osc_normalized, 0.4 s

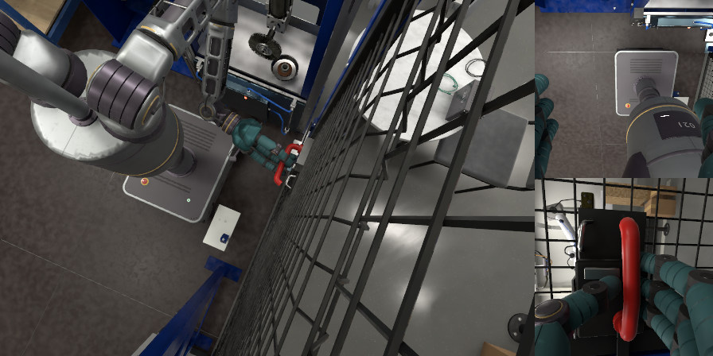R 123 -608 418, -19 -97 -14, -4 15 -99, 10, tips 0 -18 231, 37 25 236, 0 20 235, -37 18 235. L 355 189 706, 0 0 -100, 0 -100 0, 202, tips 0 120 232, 37 -117 235, 0 -117 235, -37 -117 235. Camera -96 -615 1538, 12 4 -99, 39 -92 1

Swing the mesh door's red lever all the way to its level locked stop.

[-0.035, 0.014, -0.044, 0.000, 0.000, 0.000, 0.32, 0.000, -0.211, -0.015, 0.000, 0.132, -0.003, 0.000, 0.167, -0.005, 0.000, 0.140, -0.001, 0.000, 0.002, 0.000, 0.000, 0.000, 0.000, -1.00, 0.000, 0.000, 0.000, 0.000, 0.000, 0.000, 0.000, 0.000, 0.000, 0.000, 0.000, 0.000]
